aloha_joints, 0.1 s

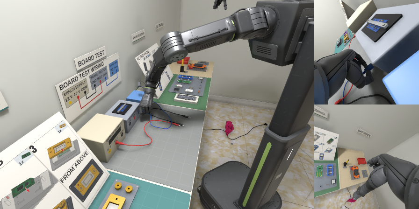R joints 122 33 -97 94 85 -81 62, 560 -97 518, 0 0 -100, 100 0 0, 81, tips 13 -10 103, 18 89 104, 3 89 105, -11 90 102, -24 88 86. L joints 56 70 -101 77 -115 77 -27, 330 567 36, 0 0 -100, 67 -74 0, 3, tips 16 -28 90, 15 -48 92, 5 -38 53, -9 -36 47, -18 -35 43. Torso joints 879. Base. Camera -430 884 596, 76 -39 -52, -47 -89 -1
[0.980, 1.228, -1.769, 1.346, -2.009, 1.339, -0.475, 0.04, 0.016, -0.028, 0.090, 0.015, -0.048, 0.092, 0.005, -0.038, 0.053, -0.009, -0.036, 0.047, -0.018, -0.035, 0.043, 2.127, 0.571, -1.686, 1.649, 1.481, -1.415, 1.090, 1.00, 0.013, -0.010, 0.103, 0.018, 0.089, 0.104, 0.003, 0.089, 0.105, -0.011, 0.090, 0.102, -0.024, 0.088, 0.086, 0.879, 0.000, 0.000, 0.000]

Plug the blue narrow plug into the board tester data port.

[0.979, 1.226, -1.768, 1.337, -2.005, 1.338, -0.479, 0.00, 0.016, -0.034, 0.088, 0.016, -0.042, 0.089, 0.005, -0.038, 0.052, -0.009, -0.036, 0.047, -0.018, -0.035, 0.043, 2.127, 0.571, -1.686, 1.649, 1.481, -1.415, 1.090, 1.00, 0.013, -0.010, 0.103, 0.018, 0.089, 0.104, 0.003, 0.089, 0.105, -0.011, 0.090, 0.102, -0.024, 0.088, 0.086, 0.879, 0.000, 0.000, 0.000]
